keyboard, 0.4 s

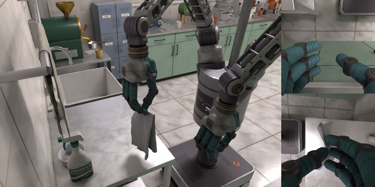R 3 523 749, 6 99 -12, -87 -1 -49, 0, tips 0 -13 231, 37 5 232, 0 15 237, -37 2 232. L 338 704 658, 0 100 0, 91 0 42, 39, tips 0 35 232, 37 -33 235, 0 -33 235, -37 -32 234. Camera 1695, 0 52 86, 100 0 0

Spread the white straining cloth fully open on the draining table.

R> d5 s5 k1 q15 j2
